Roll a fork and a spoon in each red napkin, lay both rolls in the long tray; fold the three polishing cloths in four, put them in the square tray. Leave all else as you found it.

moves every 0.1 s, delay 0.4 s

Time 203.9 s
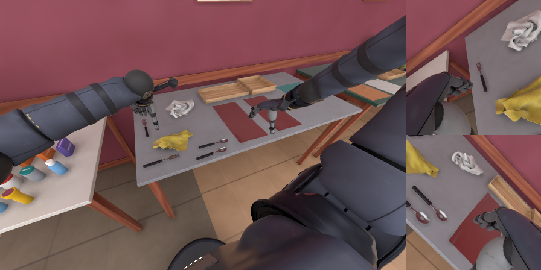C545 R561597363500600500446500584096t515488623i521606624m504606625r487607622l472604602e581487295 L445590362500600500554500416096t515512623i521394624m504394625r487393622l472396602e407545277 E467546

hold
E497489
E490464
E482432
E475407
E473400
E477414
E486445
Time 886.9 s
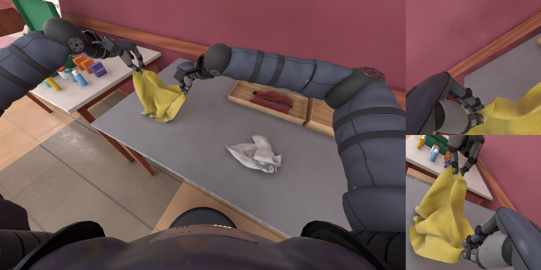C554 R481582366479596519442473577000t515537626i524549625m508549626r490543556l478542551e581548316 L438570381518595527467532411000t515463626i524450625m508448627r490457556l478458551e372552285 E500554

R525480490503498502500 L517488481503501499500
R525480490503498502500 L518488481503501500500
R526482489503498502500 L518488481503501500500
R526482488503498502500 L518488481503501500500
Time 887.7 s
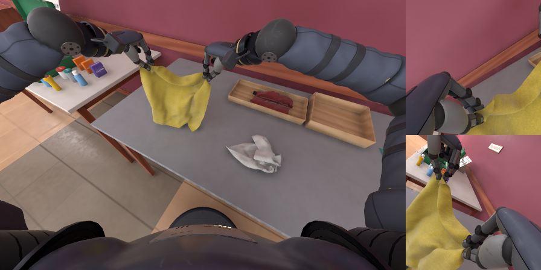C554 R503563358472592527439461569000t515537626i524549625m508549626r490543556l478542551e605543302 L453558365520591537465542416000t515463626i524450625m508448627r490457556l478458551e371549283 E500554

R526482489503498502500e520496474 L518489480503501500500
R525483489503499502500 L517489482503501500500
R519487491502499501500 L513491486502501500500
R512492495502499501500 L508494491502501500500
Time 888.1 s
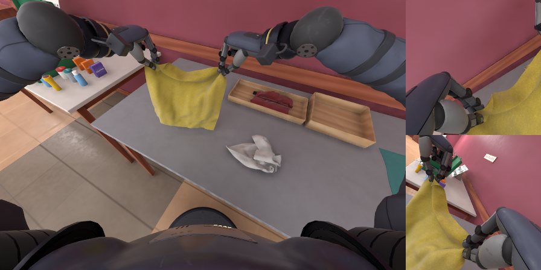C554 R515555353468589532439455565000t515537626i524549625m508549626r490543556l478542551e616543292 L461552356520589541464546419000t515463626i524450625m508448627r490457556l478458551e372548284 E500554

R505496498 L502497496
L500500499
hold
R500500500
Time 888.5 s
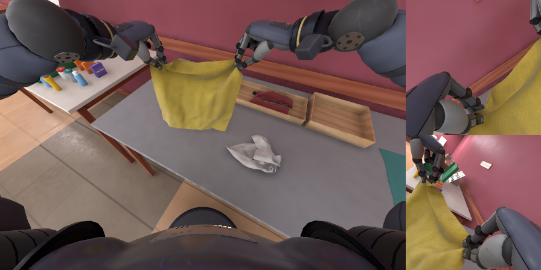C554 R524549348465587535439451562000t515537626i524549625m508549626r490543556l478542551e623543282 L467548349521587544463549421000t515463626i524450625m508448627r490457556l478458551e374545287 E500554

hold
hold
hold
hold
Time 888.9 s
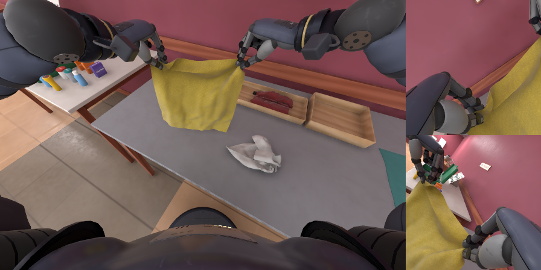C554 R525548348465587535439450561000t515537626i524549625m508549626r490543556l478542551e624543280 L468548348521587545463550422000t515463626i524450625m508448627r490457556l478458551e374545287 E500554

hold
hold
hold
hold
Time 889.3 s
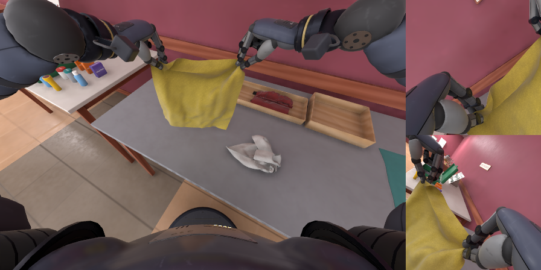C554 R525548348465587535439450561000t515537626i524549625m508549626r490543556l478542551e624543280 L468548349521587545463550422000t515463626i524450625m508448627r490457556l478458551e374545287 E500554

hold
hold
hold
hold
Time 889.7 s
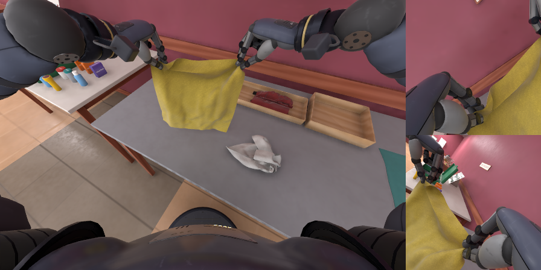C554 R525548348465587535439450561000t515537626i524549625m508549626r490543556l478542551e624543280 L468548349521587545463550422000t515463626i524450625m508448627r490457556l478458551e374545287 E500554

hold
hold
hold
hold
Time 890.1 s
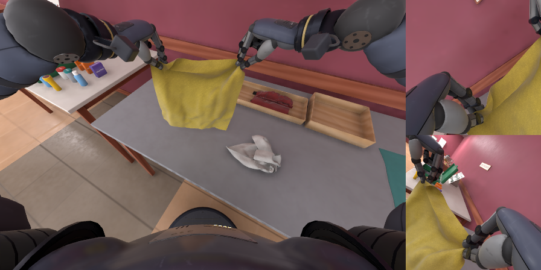C554 R525548348465587535439450561000t515537626i524549625m508549626r490543556l478542551e624543280 L468548349521587545463550422000t515463626i524450625m508448627r490457556l478458551e374545287 E500554

hold
hold
hold
hold
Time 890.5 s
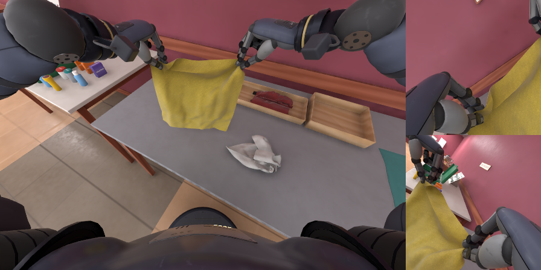C554 R525548348465587535439450561000t515537626i524549625m508549626r490543556l478542551e624543280 L468548349521587545463550422000t515463626i524450625m508448627r490457556l478458551e374545287 E500554

hold
hold
hold
hold
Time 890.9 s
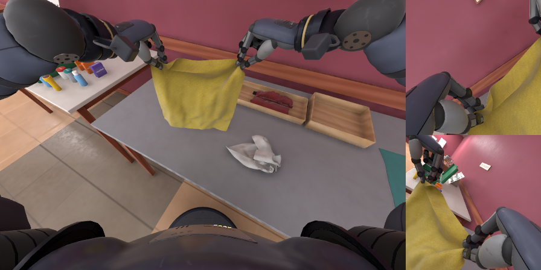C554 R525548348465587535439450561000t515537626i524549625m508549626r490543556l478542551e624543280 L468548349521587545463550422000t515463626i524450625m508448627r490457556l478458551e374545287 E500554

hold
hold
hold
hold
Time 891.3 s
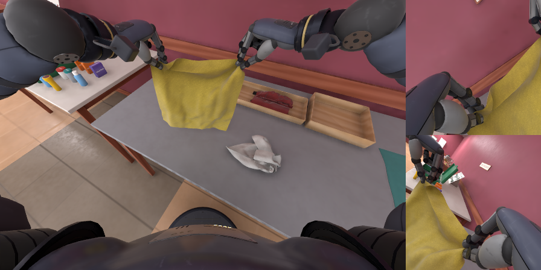C554 R525548348465587535439450561000t515537626i524549625m508549626r490543556l478542551e624543280 L468548349521587545463550422000t515463626i524450625m508448627r490457556l478458551e374545287 E500554

hold
hold
hold
hold
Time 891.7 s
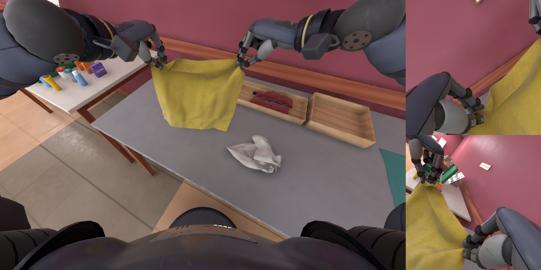C554 R525548348465587535439450561000t515537626i524549625m508549626r490543556l478542551e624543280 L468548349521587545463550422000t515463626i524450625m508448627r490457556l478458551e374545287 E500554

hold
hold
hold
hold
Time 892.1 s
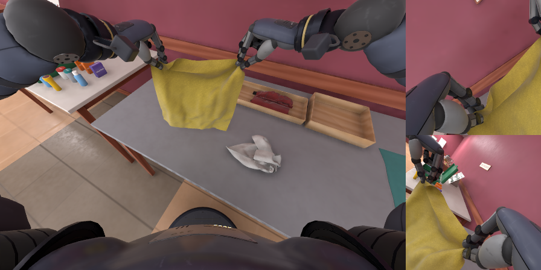C554 R525548348465587535439450561000t515537626i524549625m508549626r490543556l478542551e624543280 L468548349521587545463550422000t515463626i524450625m508448627r490457556l478458551e374545287 E500554

hold
hold
hold
hold
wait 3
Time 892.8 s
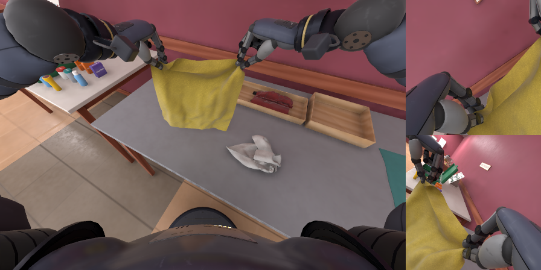C554 R525548348465587535439450561000t515537626i524550625m508549626r490543556l478542551e624543280 L468548349521587545463550422000t515463626i524450625m508448627r490457556l478458551e374545287 E500554

hold
hold
hold
hold
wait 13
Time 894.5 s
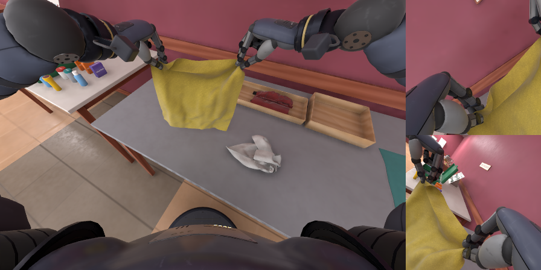C554 R525548348465587535439450561000t515537626i524550625m508549626r490543556l478542551e624543280 L468548349521587545463550422000t515463626i524450625m508448627r490457556l478458551e374545287 E500554

hold
hold
hold
hold
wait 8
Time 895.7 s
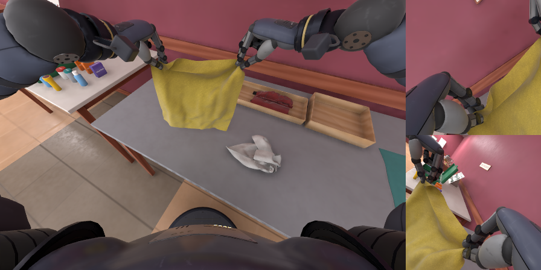C554 R525548348465587535439450561000t515538626i524550626m508549626r490543556l478542551e624543280 L468548349521587545463550422000t515463626i524450625m508448627r490457556l478458551e374545287 E500554

hold
hold
hold
hold
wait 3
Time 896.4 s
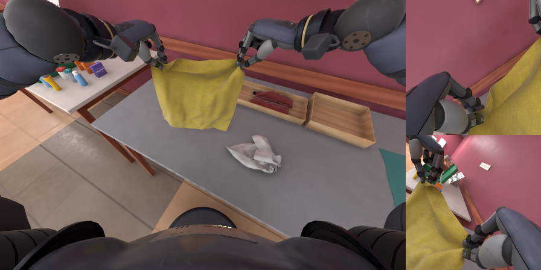C554 R525548348465587535439450561000t515538626i524550626m508549626r490543556l478542551e624543280 L468548349521587545463550422000t515463626i524450625m508448627r490457556l478458551e374545287 E500554

hold
hold
hold
hold
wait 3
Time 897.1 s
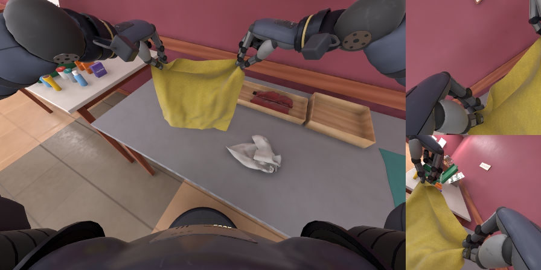C554 R525548348465587535439450561000t515538626i524550626m508549626r490543556l478542551e624543280 L468548349521587545463550422000t515463626i524450625m508448627r490457556l478458551e374545287 E500554

R502502507500497500500 L505501494500497500500
R504504515500494500500 L510504487500495500500
R505505522500493500500 L515506482500493500500
R506506527500491500500 L517508479500491500500e518489519
R506509528500490500500 L519509478500491500500
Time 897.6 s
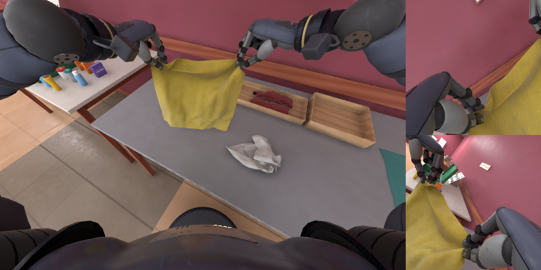C554 R525548348464587535438450561000t515538626i524550626m508549626r490543556l478542551e624543280 L468548348521587545463550421000t515463626i524450625m508448627r490457556l478458551e374545287 E500554

R505510526500490499500 L520509479499492501500
R504513522500490499500 L521511482499492501500
R502516519499489499500 L522513484498492501500
R500517518499489498500i498495498 L523513484498493501500
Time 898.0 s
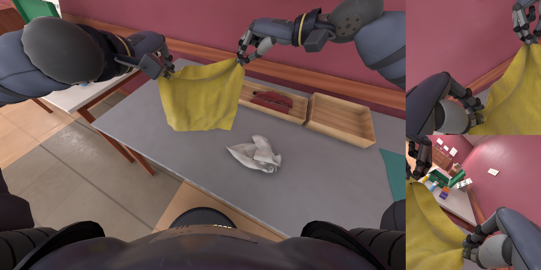C554 R527551359460587530431450553000t515538626i524550626m508549626r490543556l478542551e622546283 L474551340516587547473550418000t515463626i524450625m508448627r490457556l478458551e380542294 E500554

R497517518500491498500e484507517 L520513485498493500500e540484519
R490517518500494499500e484505516 L508516494499493500500e523484508
R485516517500497499500 L496519503499493501500e505488500
R481515516 L486518511499495500500e489495493
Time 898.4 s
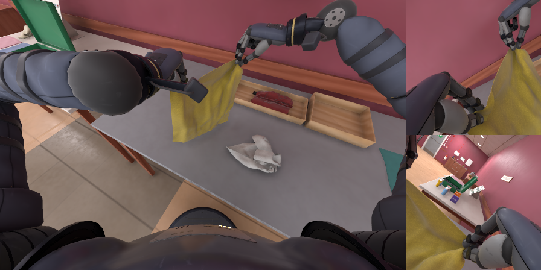C554 R528557368457588522423452541000t515538626i524550626m508549626r490543556l478542551e617551291 L484556332510588547483548414000t515463626i524450625m508448627r490457556l478458551e394538306 E500554

R481515516 L481516515500496500500e481504491
R482515516501500500500 L480516516500497500500e479512491
R482515516 L481516516500497500500e479514491
R482514517500500500500 L481515516500497500500e480513490
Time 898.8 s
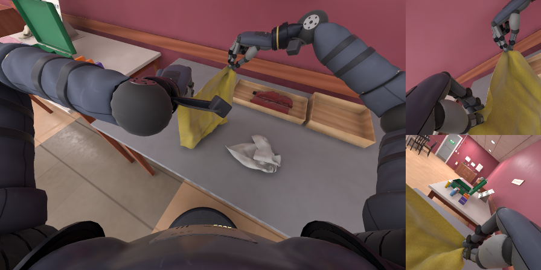C554 R523564376457589518419454535000t515537626i524550625m508549626r490543556l478542551e609554299 L486564331504588547492547412000t515463626i525449626m508448627r490457556l478458551e404532311 E500554

R482514515 L481514515500497500500e481511489
R486511511 L485511512
R492507507501500500500 L490507507500499500500
R497502504 L496503503
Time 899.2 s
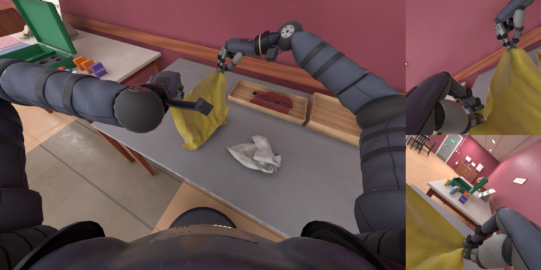C554 R515572383457589518418453534000t515537626i524550625m508549626r490543556l478542551e602557305 L477571338502588547496547412000t515463626i525449626m508448627r490457556l478458551e396536306 E500554

hold
R501499500500500500500
hold
R499500500 L499499499
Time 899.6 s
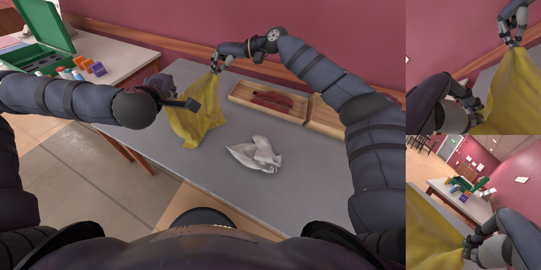C554 R510576387457589518418454534000t515537626i524550625m508549626r490543556l478542551e595559309 L471575343501588547499547412000t515463626i525449626m508448627r490457556l478458551e390540302 E500554

hold
hold
R501500500 L500500500
hold
hold
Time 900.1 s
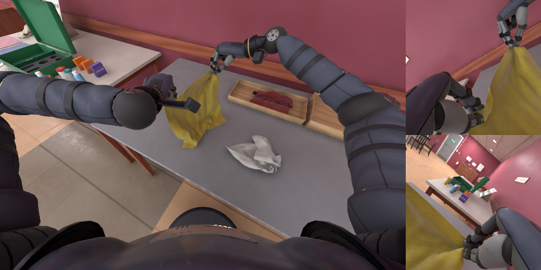C554 R510575388457589518418453534000t515537626i524550625m508549626r490543556l478542551e595559309 L471575343501588547499547412000t515463626i525449626m508448627r490457556l478458551e389540302 E500554

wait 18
R496500504500501501500 L495501504
R491501508501502501500 L490502508501499500500
R485503512501502501500 L485503511502499500500
R482504514501503502500 L483503513502499500500
R481504515501504502500 L481504514502499500500
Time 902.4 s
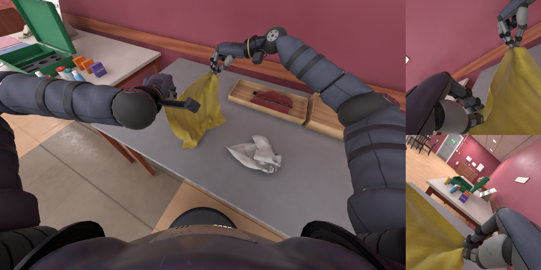C554 R510576388457589518418454534000t515537626i524550625m508549626r490543556l478542551e595559309 L471575343501588547499547412000t515463626i525449626m508448627r490457556l478458551e389540302 E500554

R483503515501504502500 L482504515503499500500
R484503515501503502500 L482503515503499500500e488504487
R484504515501503502500 L483503513502499500500e487503487
R487503511501503502500 L486503510e490502489
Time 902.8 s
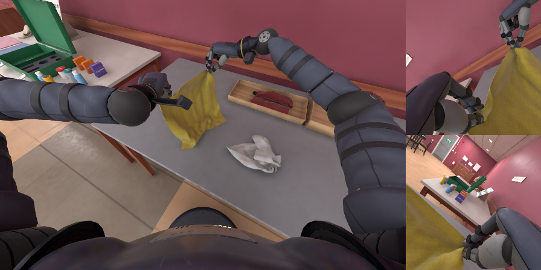C554 R504577393456587520421451536000t515537626i524550625m508549626r490543556l478542551e589560312 L465577348500587549500549413000t515463626i525449626m508448627r490457556l478458551e384543298 E500554

R492502507501502501500 L491502507501500500500
R496501503501501500500 L496500503
R500500501
hold
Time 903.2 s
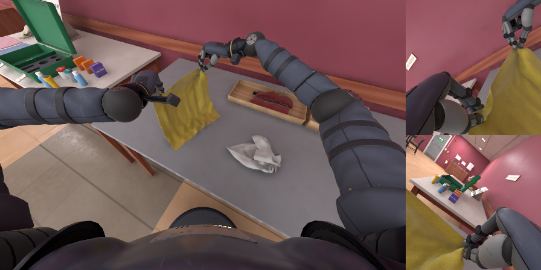C554 R496579400454586523424448539000t515537626i524550625m508549626r490543556l478542551e580562316 L457578354499586552501552414000t515463626i525449626m508448627r490457556l478458551e378545292 E500554

hold
R499499500
hold
R500500500
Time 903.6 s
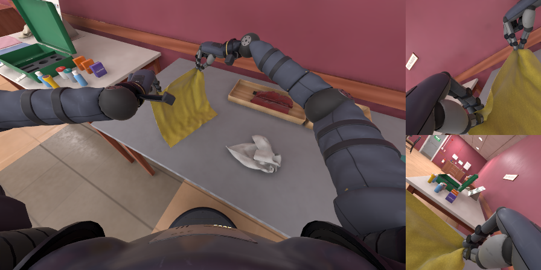C554 R494579402454585525425448540000t515537626i524550625m508549626r490543556l478542551e578562316 L455579356499585552501552415000t515463626i525449626m508448627r490457556l478458551e377545290 E500554

R501500500
hold
hold
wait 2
R497504502 L496503502
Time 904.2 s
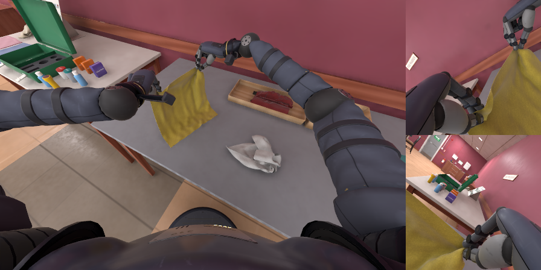C554 R494579402454585525425448540000t515537626i524550626m508549626r490543556l478542551e578562316 L455579356499585552501552415000t515463626i525449626m508448627r490457556l478458551e377546290 E500554

R494509503 L491508505
R490513504 L486512508
R489515505 L484513510
R488516505 L484515510
R489517505500500499500e485504503 L484516509
R490518504499500498500e485502503 L485517508499499500500
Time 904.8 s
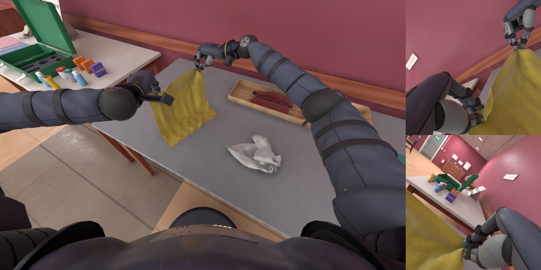C554 R492581402454585525425447540000t515537626i524550626m508549626r490543556l478542551e576563317 L453581358499585552501552415000t515463626i525449626m508448627r490457556l478458551e375547289 E500554

R491518504499501498500e485504503 L487518508497499500500
R492519503499501498500e486504503 L489520507496500500500
R492518503499500497500 L490520506497500500500
R494514502499500497500 L492515504498500500500
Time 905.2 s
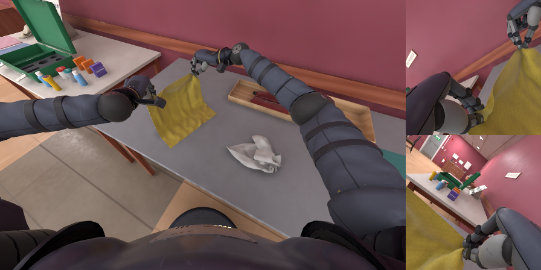C554 R487588404454585525425448540000t515537626i524550626m508549626r490543556l478542551e570566318 L446587362499585552501552415000t515463626i525449626m508448627r490457556l478458551e372550284 E500554

R496509501499500498500 L495510502498500500500
R499504500
hold
hold
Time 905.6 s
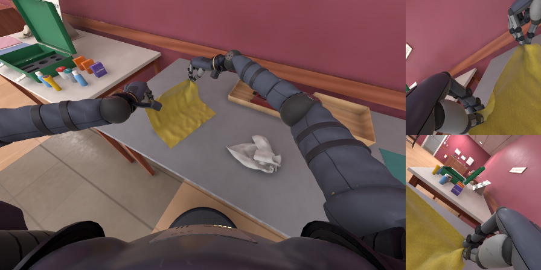C554 R484597406458588523423452542000t515537626i524550626m508549626r490543556l478542551e563567319 L441596365498588548502548412000t515463626i525449626m508448627r490457556l478458551e371553283 E500554

hold
L499500500
R501500499 L501500498
R504501495499498498500 L504501494498500500500
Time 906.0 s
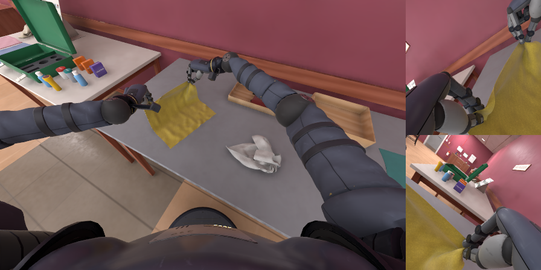C554 R483599406459588522422453542000t515538626i524550626m508549626r490543556l478542551e561568319 L439599366498588547502547412000t515463626i525449626m508448627r490457556l478458551e371553282 E500554

R508503491498497496500 L509503490496499500500
R511504488497496495500 L512504486495499500500e506495509
R513505485497495494500 L514505483494499500500
R513506485497494494500 L514505483493498500500
R513507486497495494500 L515506483493498499500
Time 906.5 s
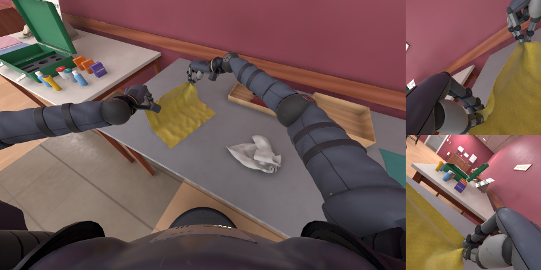C554 R484600405460589521421455541000t515538626i524550626m508549626r490543556l478542551e562568319 L440599365499589545502546411000t515463626i525449626m508448627r490457556l478458551e371553282 E500554

R513510487497495494500 L514509485493499499500
R513512487498495494500 L514511486493499500500
R512513488498496494500 L513513486493499500500
R512513489498496494500 L513514487493499500500
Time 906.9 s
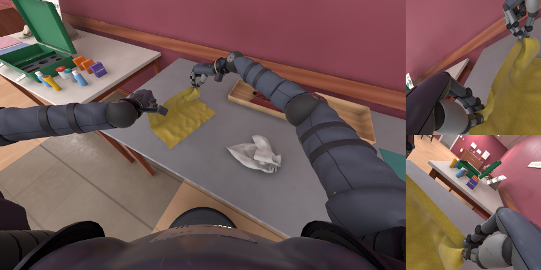C554 R489602399466593515415463537000t515538626i524550626m508549627r490543556l478542551e568567318 L446601358498593538504538407000t515462626i525449626m508448627r490457556l478458551e373552287 E500554

R512513488498496494500 L513514488494499500500
R513513489498496494500 L513514488494499500500
R512514489498496494500 L514515488493499499500
R511513489498497495500e508496498 L513514489494499499500e510503512
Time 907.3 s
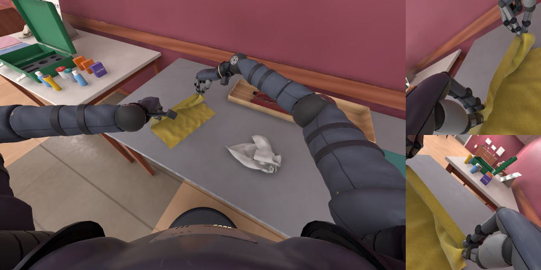C554 R495607393474596510409473532000t515538626i524550626m508549627r490543556l478542551e572567317 L452606351498596528506528404000t515462626i525449626m508448627r490457556l478458551e377553291 E500554

R508509492498497496500e504498499 L509510491495499500500
R505505495499498497500e502500499 L505505494
L502503497499500500500
L500501499
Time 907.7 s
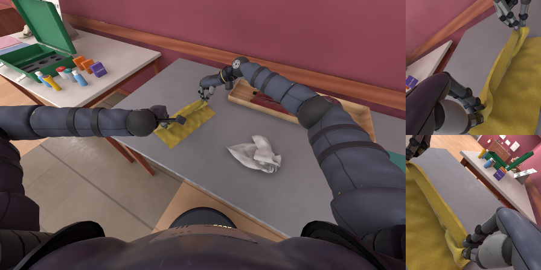C554 R500613388483598505406482527000t515538626i524550626m508550627r490543556l478542551e576567316 L458613345499598518508518402000t515462626i525449626m508448627r490457556l478458551e382556297 E500554

hold
hold
R502501499502500501500 L501501499501499502500
R503504497505500503500 L503504497503499505500
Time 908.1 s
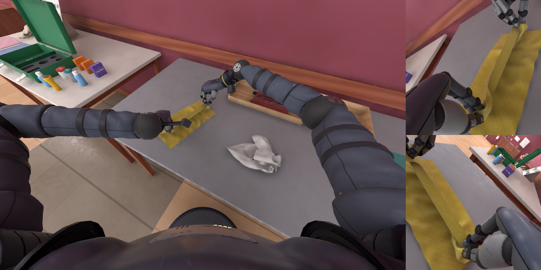C554 R503617385487599503404487525000t515538626i524550626m508550627r490543556l478542551e578567316 L461616342498599514509514401000t515462626i525449626m508448627r490457556l478458551e385557299 E500554

R504506496506500505500 L505506496504499507500
R505507495507501506500 L506506496505499508500
R505507495508501505500 L505507496505499508500
R504507494508500505500 L505508495505499508500
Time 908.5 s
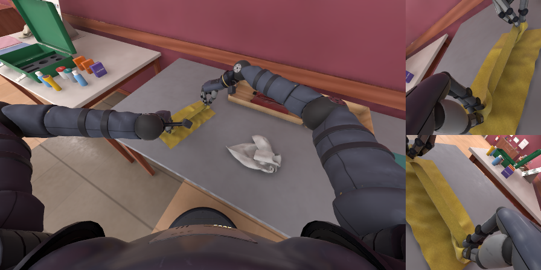C554 R503617385486599505404485525000t515538626i524550626m508550627r490543556l478542551e579567315 L461617342496599515509515402000t515462626i525449626m508448627r490457556l478458551e386557300 E500554

R503508494508500506500 L504508495506499509500
R503508495508500506500 L505508495506498509500
R504508495508500506500 L506508495505498508500
R505508495507501505500 L506508496505499508500
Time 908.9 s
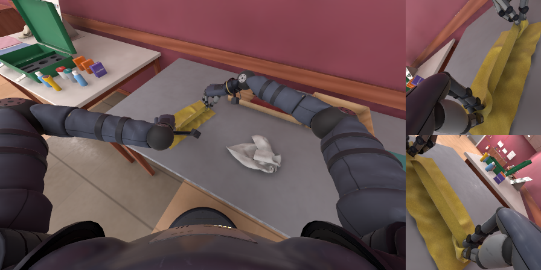C554 R505620383478596517406475523000t515538626i524550626m508550627r490543556l478542551e586572311 L463620340484596522509523403000t515462626i525449626m508448627r490457556l478458551e393560305 E500554

R504506496505501504500 L504506497504499507500e519504509
R502503497504500503500 L502504498502499505500
hold
L500501499
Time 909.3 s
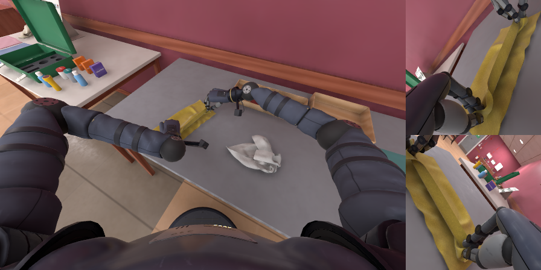C554 R506623381470591528409464519000t515538626i524550626m508550627r490543556l478542551e592579305 L465623339472591530507533406000t515462626i525449626m508448627r490457556l478458551e402564311 E500554

hold
hold
hold
Rt501513496i499497499m498495497r500500501 L500499500500500499500t501487496i498505499m498506497r500500501l500500501
